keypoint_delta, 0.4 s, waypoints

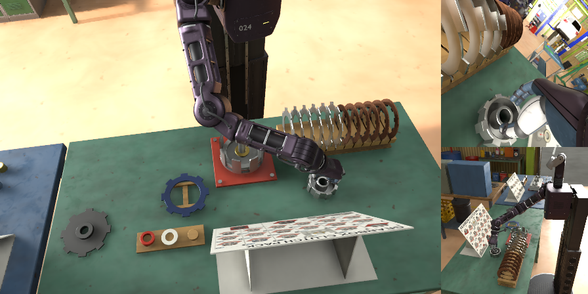R 263 851 478, 0 100 0, 99 0 12, 42, tips 13 12 105, 20 67 105, 5 67 105, -8 33 56, -18 33 50. Base. Camera 912, -5 81 58, 100 6 0

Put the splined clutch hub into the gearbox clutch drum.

R500525500505499499496499498t500500500i500500500m500500500r499500500l500500499 B500500500
